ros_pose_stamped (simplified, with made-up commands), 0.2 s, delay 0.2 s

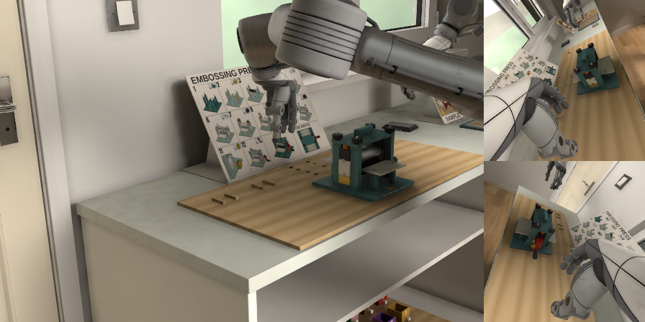R 557 -262 958, 0 0 -100, 53 85 0, 60, tips 12 13 134, 26 89 136, 7 89 135, -11 43 72. L 576 275 958, 0 1 -100, -47 88 1, 60, tips 12 -13 134, 26 -88 135, 7 -89 135, -11 -43 71. Base. Camera -283 1229 1281, 69 -67 -29, -70 -71 -3
right_pose: {position: {x: 0.5569, y: -0.2619, z: 0.9579}, orientation: {x: -0.274, y: -0.962, z: 0.002, w: 0.001}}
right_gripper: {position: 0.0599}
right_thumb: {thumb_x: 0.0124, thumb_y: 0.0128, thumb_z: 0.1340}
right_index: {index_x: 0.0259, index_y: 0.0889, index_z: 0.1356}
right_middle: {middle_x: 0.0070, middle_y: 0.0888, middle_z: 0.1355}
right_ring: {ring_x: -0.0106, ring_y: 0.0431, ring_z: 0.0715}
left_pose: {position: {x: 0.5765, y: 0.2745, z: 0.9581}, orientation: {x: 0.242, y: -0.970, z: -0.003, w: 0.000}}
left_gripper: {position: 0.0595}
left_thumb: {thumb_x: 0.0124, thumb_y: -0.0127, thumb_z: 0.1336}
left_index: {index_x: 0.0258, index_y: -0.0882, index_z: 0.1353}
left_middle: {middle_x: 0.0066, middle_y: -0.0886, middle_z: 0.1353}
left_ring: {ring_x: -0.0108, ring_y: -0.0432, ring_z: 0.0713}
base: {forward: 0.0000, left: 0.0000, turn_left: 0.000}

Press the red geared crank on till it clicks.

right_pose: {position: {x: 0.5572, y: -0.2601, z: 0.9575}, orientation: {x: -0.274, y: -0.962, z: 0.001, w: 0.001}}
right_gripper: {position: 0.0597}
right_thumb: {thumb_x: 0.0127, thumb_y: 0.0126, thumb_z: 0.1340}
right_index: {index_x: 0.0259, index_y: 0.0890, index_z: 0.1356}
right_middle: {middle_x: 0.0069, middle_y: 0.0889, middle_z: 0.1355}
right_ring: {ring_x: -0.0106, ring_y: 0.0431, ring_z: 0.0716}
left_pose: {position: {x: 0.5764, y: 0.2746, z: 0.9581}, orientation: {x: 0.242, y: -0.970, z: -0.003, w: 0.000}}
left_gripper: {position: 0.0596}
left_thumb: {thumb_x: 0.0119, thumb_y: -0.0126, thumb_z: 0.1335}
left_index: {index_x: 0.0258, index_y: -0.0883, index_z: 0.1353}
left_middle: {middle_x: 0.0066, middle_y: -0.0883, middle_z: 0.1353}
left_ring: {ring_x: -0.0108, ring_y: -0.0433, ring_z: 0.0717}
